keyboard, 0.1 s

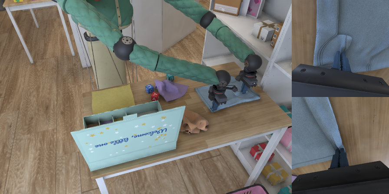R 347 942 899, 0 100 0, 27 0 -96, 4. L 548 942 1028, 0 100 0, -27 0 96, 4. Base. Camera 962, -3 68 73, 100 4 0

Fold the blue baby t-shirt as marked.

R> w1 z15 L> a1 w1 z9
